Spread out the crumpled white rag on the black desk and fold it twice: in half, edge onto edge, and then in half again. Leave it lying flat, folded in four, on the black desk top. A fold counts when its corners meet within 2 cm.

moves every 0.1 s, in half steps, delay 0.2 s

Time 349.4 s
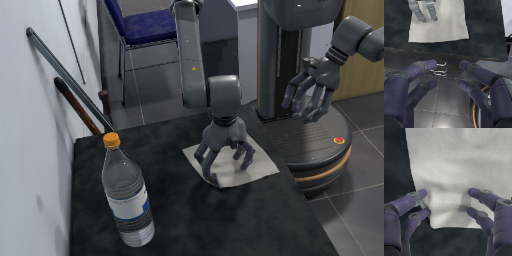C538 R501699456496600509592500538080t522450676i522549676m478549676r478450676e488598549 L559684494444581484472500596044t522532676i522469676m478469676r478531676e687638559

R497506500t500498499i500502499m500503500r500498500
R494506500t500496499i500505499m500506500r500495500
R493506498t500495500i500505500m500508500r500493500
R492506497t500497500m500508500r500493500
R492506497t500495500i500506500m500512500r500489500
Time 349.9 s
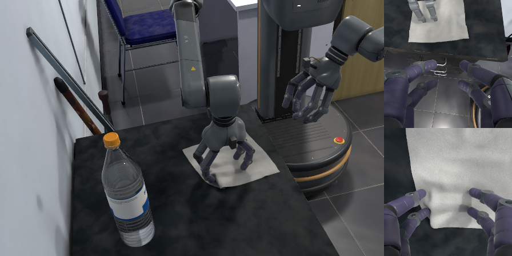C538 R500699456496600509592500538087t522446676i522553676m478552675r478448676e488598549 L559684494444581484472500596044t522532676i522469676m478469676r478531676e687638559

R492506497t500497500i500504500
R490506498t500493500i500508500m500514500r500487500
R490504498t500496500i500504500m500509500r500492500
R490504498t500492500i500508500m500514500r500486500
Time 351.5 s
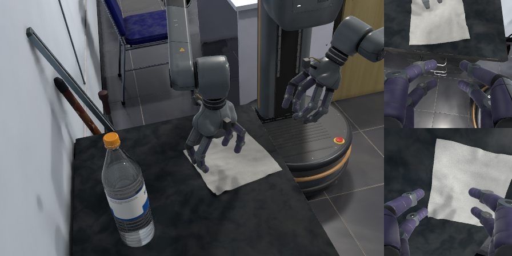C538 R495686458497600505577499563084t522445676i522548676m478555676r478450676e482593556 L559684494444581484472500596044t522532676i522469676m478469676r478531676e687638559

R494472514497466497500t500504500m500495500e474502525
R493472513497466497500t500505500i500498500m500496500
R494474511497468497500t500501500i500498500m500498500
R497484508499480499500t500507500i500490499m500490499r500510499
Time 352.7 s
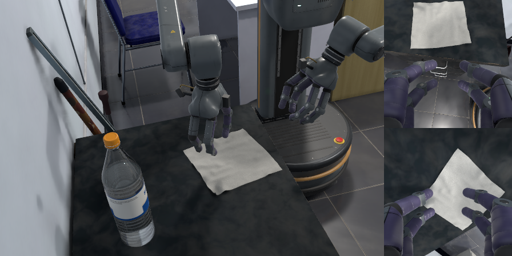C538 R494679461500600500540500592051t522466676i522537676m478537676r478463676e475593564 L552681489445581482469500595044t522532676i522469676m478469676r478531676e679636556

R500514500500466500500 L423484457497490500500
R501512499500466500500i500499500m500498500r500501500 L430492459497490500500
R500514497500466500500t500505499i500495499m500493498r500506499 L437508463
R499516499500466500500t500500499i500499500m500499500r500501500 L443524466
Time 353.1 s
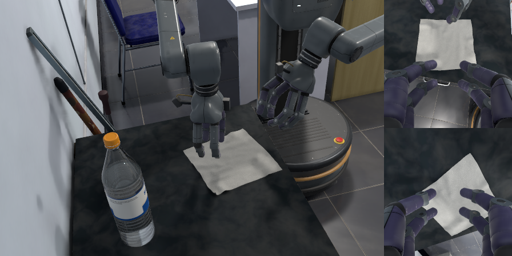C538 R493683461500600500515500599045t522468676i522533676m478533676r478467676e475595563 L535678480446582479463499593044t522532676i522469676m478469676r478531676e658633552

R499516499500468500500t500499500 L450540471499498501500
R499516499500468500500 L458546476
R500516500500466500500 L476532487
R500514500500466500500
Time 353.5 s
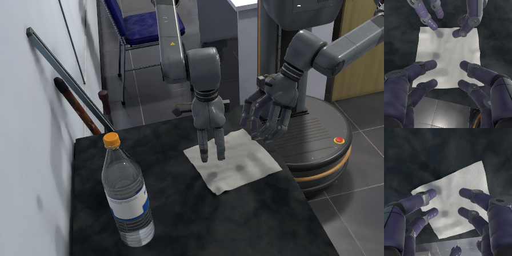C538 R493687461500600500489500599044t522469676i522532676m478531676r478469676e475597562 L523686473446582479462499593044t522532676i522469676m478469676r478531676e642635553

R501512499500466500500
R500512497499470499500
R499508499499482499500
R497504500500494500500
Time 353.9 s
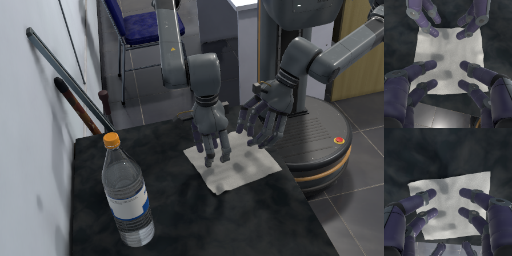C538 R493690460500600500464500593044t522468676i522532676m478531676r478469676e475598562 L523687473446581478462500592044t522532676i522469676m478469676r478531676e641636553

hold
hold
hold
hold
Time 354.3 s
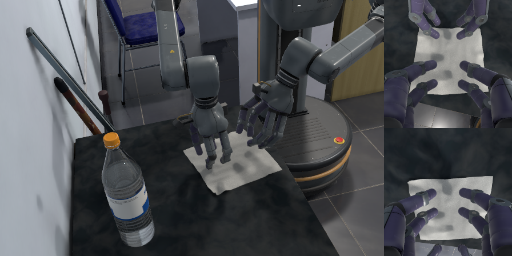C538 R493690460500600500462500592044t522468676i522532676m478531676r478469676e475599562 L523687473446581478462500592044t522532676i522469676m478469676r478531676e641636553

R501512501 L500512500
R501524501e497514497 L500526500
R500532500 L500532500
R499530499 L499530499
R500528500 L500530500
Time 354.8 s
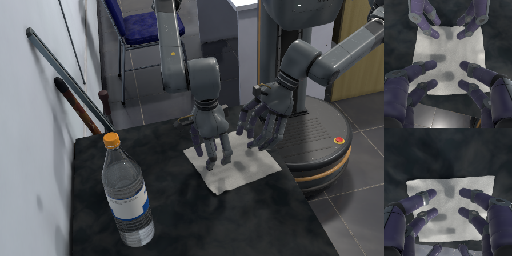C538 R493694460500600500462500592044t522468676i522532676m478531676r478469676e475601561 L522691473446581478462500592044t522532676i522469676m478469676r478531676e641638553

R501526501 L501528501
R501518501 L503516500
hold
L501510499
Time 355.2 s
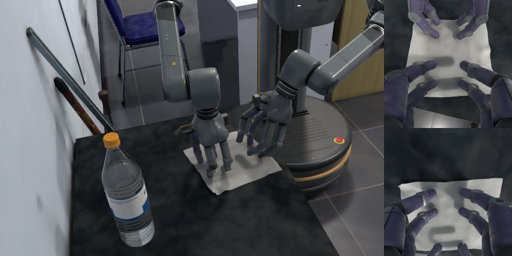C538 R493700460500600500462500592044t522468676i522532676m478531676r478469676e475602560 L522696473446581478462500592044t522532676i522469676m478469676r478531676e641640554

hold
Rm500501500 Lr500501501
hold
Rt500504500i500497500m500497500r500503500 L501508499t500496500i500504500m500503500r500497500
Rt500505500i500496500m500496500r500504500 Lt500495500i500505500m500504500r500496500
Rt500505500r500504500 Lt500495500i500505500r500495500
Rt500505500i500496500m500496500r500504500 Lt500495500i500505500m500505500
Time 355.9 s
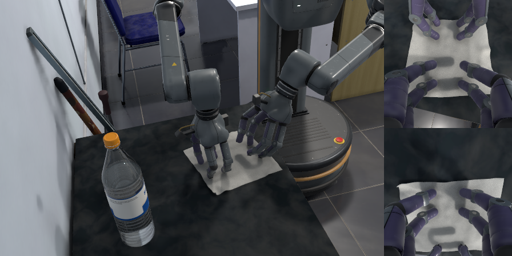C538 R493700460500600500462500592041t522470676i522531676m478530675r478470676e475602560 L522696473446581478462500592040t522530676i522470676m478469676r478531676e640640554

Rt500505500i500496500m500496500r500504500 Lt500495500i500505500r500495500
Rt500504500i500496500r500504500 Lt500495500i500505500m500505500r500495500
Rt500504500i500496500m500496500r500504500 Lt500495500i500505500m500505500r500495500
Rt500504500i500496500r500504500 Lt500495500i500505500r500495500
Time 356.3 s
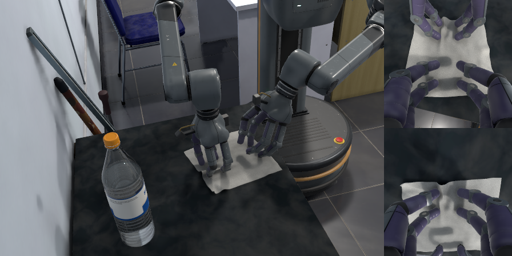C538 R493700460500600500462500592030t522477676i522526675m478526675r478475675e475602560 L522696473446581478462500592027t522523676i522476676m478472676r478528676e640640554

Rt500504501i500496501m500496501r500504501 Lt500495500i500505500m500505500r500495500
Rt500504501i500496501r500504501 Lt500495500i500505500m500505500r500495500
Rt500505500i500496500m500496500r500504500 Lt500495500i500505500m500505500r500494500
Rt500506500i500494500m500495500r500506500 Lt500495500i500505500m500505500
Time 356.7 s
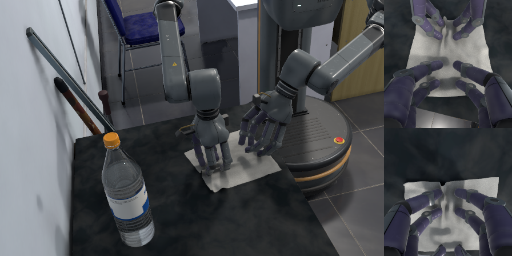C538 R493699460500600500462500592021t522482676i522522676m478522676r478479676e475602560 L522696473446581478462500592015t522517676i522482676m478476676r478525676e640640554

Rt500506500i500494500m500495500r500506500 Lt500495500i500505500m500505500r500494500
Rt500505500i500495500m500495500r500505500 Lt500495500i500505500m500505500r500494500
Rt500505500i500495500m500495500r500505500 Lt500495500i500505500m500505500r500494499
Rt500505500i500495500m500495500r500505500 Lt500495500i500505500m500505500r500493499
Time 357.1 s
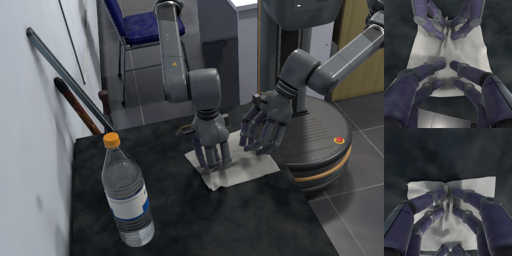C538 R493699460500600500462500592007t522489676i522515676m478517676r478485676e475602560 L522696473446581478462499592003t522510676i522488676m478481676r478522676e640640554

Rt500505500i500495500m500495500r500505500 Lt500495500i500505500m500505500
Rt500505500i500494500m500495500r500505500 Lt500494500i500506499m500505500r500495500
Rt500501499i500498499m500495500r500505500 Lt500495499i500508499m500505500r500495500
Rm500494500r500506500 Lm500505500r500495500
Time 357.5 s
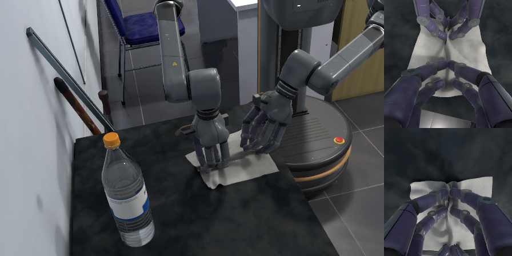C538 R493699460500600500462500592000t522493677i522512677m478511676r478491676e475602560 L522696473446581478462500592000t522506677i522490677m478487676r478516676e640640554

Rm500493499r500507499 Lm500505500r500495500
Rt500508497i500489496m500489495r500511495 Lm500505500r500495500
Rt500520490i500472486m500472484r500528484 Lm500505500r500495500
Rt500531482i500457473m500457471r500543470 Lm500506500r500494500
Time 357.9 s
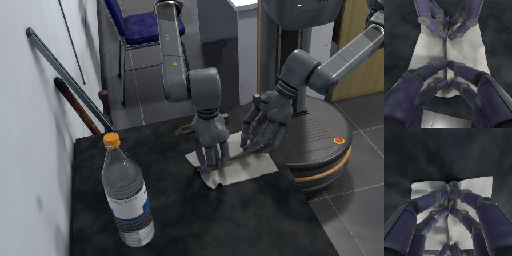C538 R493699460500600500462500592001t522492676i522512676m478511678r478491678e475602560 L522696473446581478462500592000t522506678i522491679m478491676r478512676e641640554

Rt500534478i500453467m500453466r500547465 Lm500506499
Ri500453468r500546466 Li500507497m500503499r500497499
Rm500454467 Lt500487494i500519491m500515493r500485493
Lt500476487i500534480m500530483r500470483
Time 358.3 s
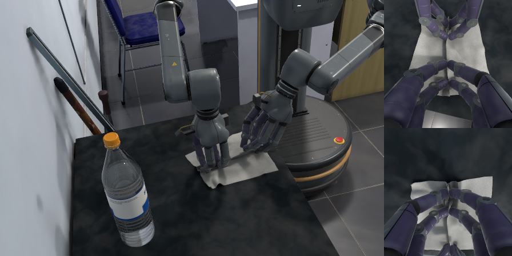C538 R493699460500600500462500592000t522494676i522511676m478509676r478493676e475602560 L523696473446581478462500592000t522506677i522492678m478492677r478511677e641640554

Lt500466478i500548466m500544469r500456470
Lt500464476i500551462m500547465r500452466
Lr500452467
Lm500547466
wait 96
R499504501 L500506500
R499500501 L500502500
R499494501 L501498499
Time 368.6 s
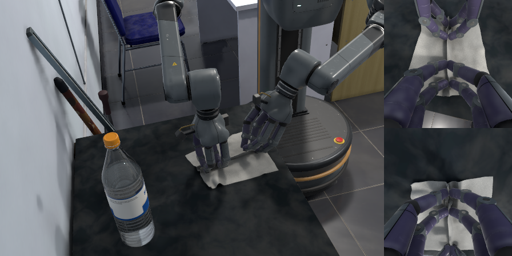C538 R493699460500600500462500592000t522494676i522511676m478509676r478493676e475602560 L522696473446581478462500592000t522504676i522492678m478492676r478511676e641640554

R500488500 L501492499
R500484500 L500484500
R500482500 L500482500
R500482500 L500482500
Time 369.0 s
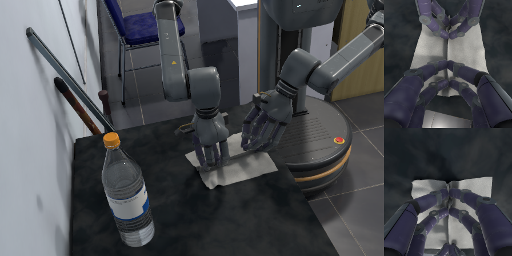C538 R493698460500600500462500592000t522494676i522511676m478509676r478493676e475602560 L522695473446581478462500592000t522504677i522492678m478492676r478511677e641640554

R500484500 L500484500
R500490500 L500490500
hold
hold
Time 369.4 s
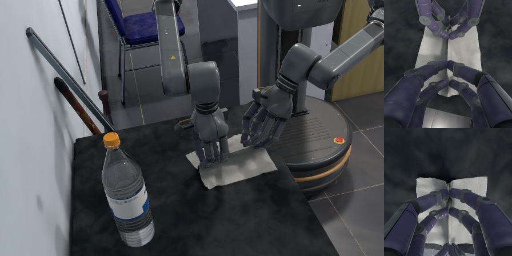C538 R492694460500600500462500592000t522494676i522511676m478509676r478493676e475600561 L522691473446581478462500592000t522504677i522492678m478492676r478511677e641638553

hold
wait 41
R504482496 L503482497
R506466489 L506462492
R509458483 L507454485
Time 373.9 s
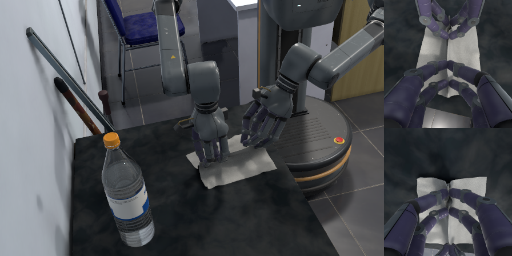C538 R493694460500600500462500592000t522494676i522511676m478509676r478493676e475600561 L522691473446581478462500592000t522504677i522492678m478492676r478511676e641637553

R510458482 L509456480
R510460476 L509456478
R512460475 L510454473
R513458471 L513456471
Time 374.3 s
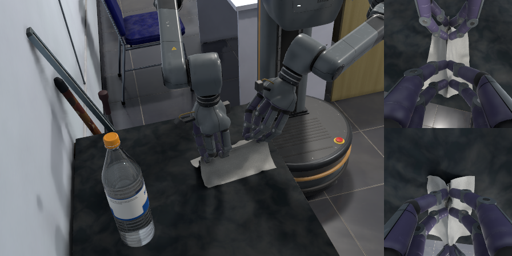C538 R494685456500600500462500592000t522494676i522511676m478509676r478493676e479597558 L524681469446581478462500592000t522504677i522492678m478492676r478511676e639633553

R515458469 L515454469
R515460469 L513454471
R512462472 L513458471
R509476483 L507474482
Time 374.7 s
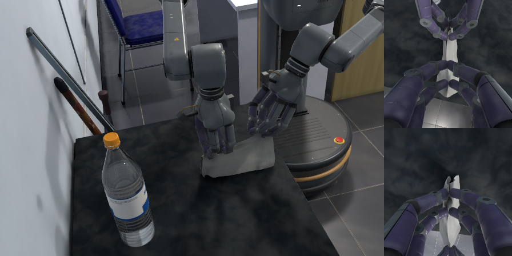C538 R497676450500600501462500592000t522494676i522511676m478509676r478493676e485595553 L527671462446581478462499592000t522504677i522492678m478492676r478511676e634627553

R503492494
hold
hold
hold
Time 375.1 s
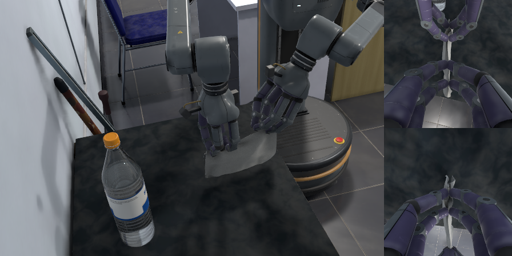C538 R498672446500600501462500592000t522494676i522511676m478509676r478493676e488595551 L528667459446581478462499592000t522504677i522492678m478492676r478511676e631625554

hold
hold
hold
hold
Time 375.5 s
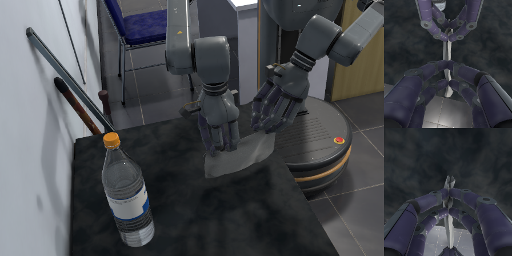C538 R498672446500600500462500592000t522494676i522511676m478509676r478493676e487595551 L528667459446581478462500592000t522504677i522492678m478492676r478511676e632625554

hold
hold
hold
hold
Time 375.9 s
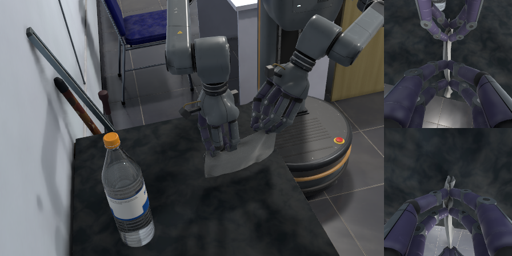C538 R498672446500600500462500592000t522494676i522511676m478509676r478493676e487595551 L528667459446581478462500592000t522504677i522492678m478492676r478511676e632625554

hold
hold
hold
hold
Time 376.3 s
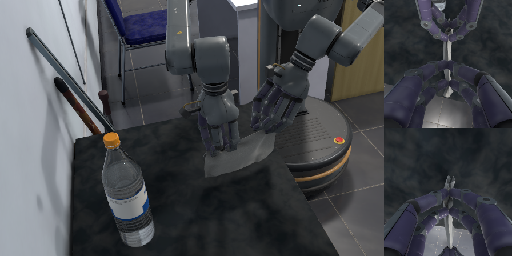C538 R498672446500600500462500592000t522494676i522511676m478509676r478493676e487595551 L528667459446581478462500592000t522504677i522492678m478493676r478511676e632625554

hold
hold
hold
hold
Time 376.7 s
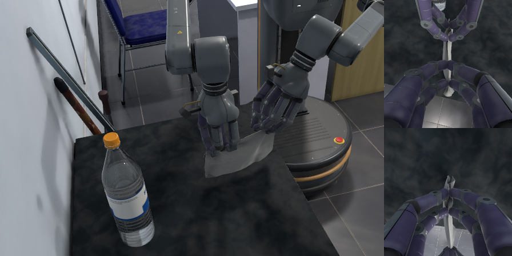C538 R498672446500600500462500592000t522494676i522511676m478509676r478493676e487595551 L528667459446581478462500592000t522504677i522492678m478493676r478511676e632625554

hold
hold
hold
hold
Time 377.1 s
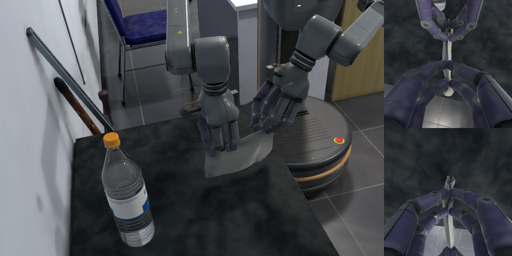C538 R498672446500600500462500592000t522494676i522511676m478509676r478493676e487595551 L528667459446581478462500592000t522504677i522492678m478493676r478511676e632625554

hold
hold
hold
hold
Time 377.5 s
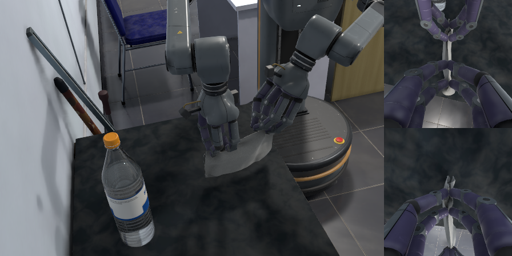C538 R498672446500600500462500592000t522494676i522511676m478509676r478493676e487595551 L528667459446581478462500592000t522504677i522492678m478493676r478511676e632625554

hold
hold
hold
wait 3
R491520517489500497500e454506536 L494516514490500496500
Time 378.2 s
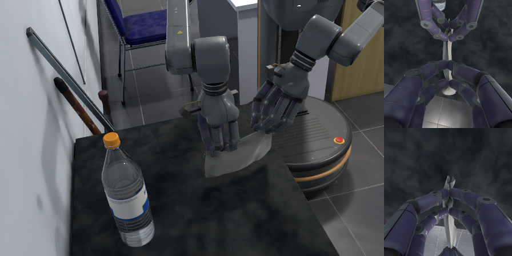C538 R498672446500600500462500592000t522494676i522511676m478509676r478493676e487595551 L528667459446581478462500592000t522504677i522492678m478492676r478511676e632625554

R484540532478500491500 L488534531480500491500
R479544542471500487500 L482540542476500490500
R482540545471500487500 L481538543476500490500
R484536543472500488500m500454468 L486534541478500491500
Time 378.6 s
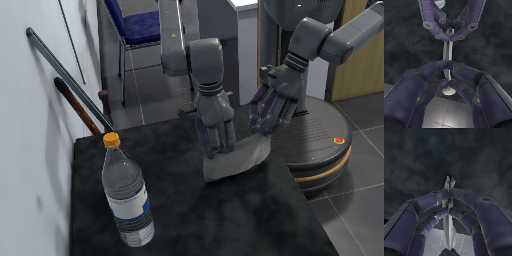C538 R496679452505599486463515592000t522494676i522511676m478509676r478493676e473598564 L526673464451581468462513592000t522504677i522492678m478492676r478511676e640627552

R485532539475500488500 L486530538479500492500
R486528538479500490500 L487528535480502491500
R484524535483500491500 L487524532483502491500
R487522532485498493500 L488522531485500493500
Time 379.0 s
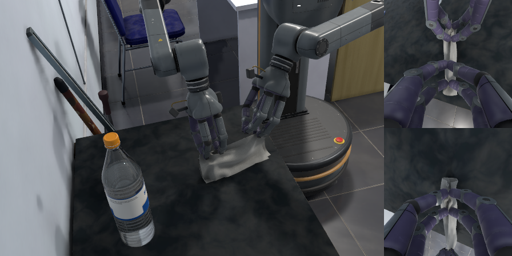C538 R493686460513593467465536586000t522493676i522511676m478509676r478493676e457613584 L523680472456577454463531588000t522504677i522492678m478492677r478511676e646625552

R489524532485498493500 L489522532485500493500
R488522534485500493500e491614566 L487520532485500493500
R485520536483500494500e500598572 L485520534486500494500
R482522542482500493500e505586581 L484522538485500493500
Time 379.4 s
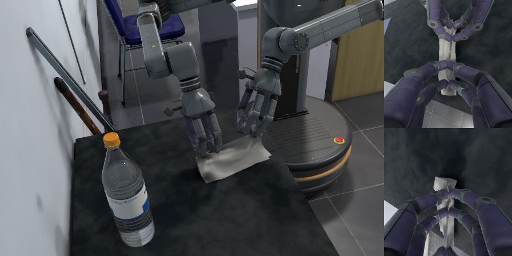C538 R490690467519587455466549581000t522493676i522511676m478509676r478493676e453637599 L520685479460573445465543583000t522504676i522492678m478492677r478511676e645621552

R482522542480500491500i500454469r500545467e514584584 L485524542483500491500
R487514529487500495500t500525485i500464478m500464478r500535477e512552555 L482526545480500491500
R496504510t500505494i500487492m500488492r500511492e505518520 L482524542482500493500i500550463r500453468
R500500500500500500500t500489499i500507499m500508499r500490499e501502501 L490516527489498494500t500475483i500540473m500537475r500463477
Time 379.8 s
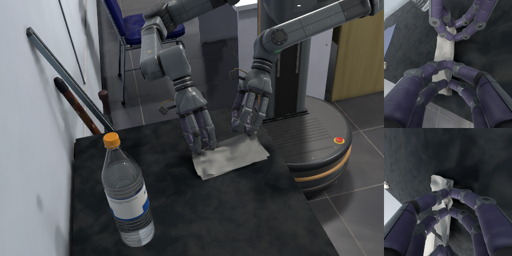C538 R487694474523580444469560573000t522493676i522511676m478509676r478492676e455654615 L516690487463567436468556577000t522504676i522492678m478492677r478510676e640617553

Rt500486500i500511501m500512500r500487500 Lt500496494i500513490m500512491r500487492
Rt500486501i500513502m500513501r500486501 Lt500513499i500491497m500491498r500507499
Rt500494501i500507501m500507501r500492501 Lt500515500i500486499m500487499r500511500
Rt500500501r500498501 Lm500486501r500514502
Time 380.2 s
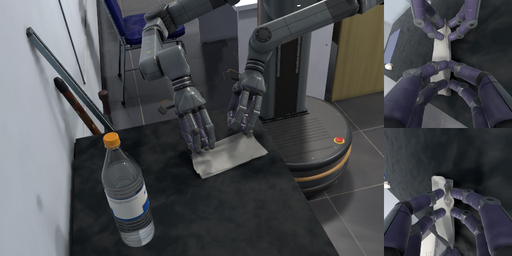C538 R487694474523580444469561573016t522481675i522517675m478517675r478483675e455655615 L515692490465564432469561573000t522507675i522493676m478491675r478510675e637616553

Ri500499500r500501500 Lm500492502r500508502
Rt500501500m500499500 Lm500498501r500502501
Rr500501500
Lm500501500
